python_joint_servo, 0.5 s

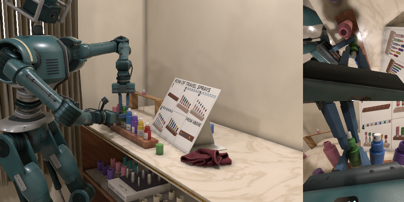R joints 55 6 -112 100 -47 -49 -74, 352 208 95, 55 83 -8, 83 -55 1, 31. L joints 106 57 -118 129 87 -70 -5, 350 204 133, 3 -5 -100, 97 25 1, 22. Torso joints 411. Base. Camera 956 -1338 497, -28 94 -20, 96 29 0
right.servo_j([0.963, 0.112, -1.949, 1.739, -0.822, -0.862, -1.300])
right.gripper.move(0.031)
left.servo_j([1.844, 0.992, -2.052, 2.254, 1.518, -1.229, -0.079])
left.gripper.move(0.022)
torso.move(0.411)
base.move(0.000, 0.000, 0.000)

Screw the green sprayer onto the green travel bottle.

right.servo_j([0.965, 0.117, -1.948, 1.746, -0.819, -0.864, -1.300])
right.gripper.move(0.000)
left.servo_j([1.860, 0.976, -2.071, 2.220, 1.565, -1.224, -1.243])
left.gripper.move(0.000)
torso.move(0.410)
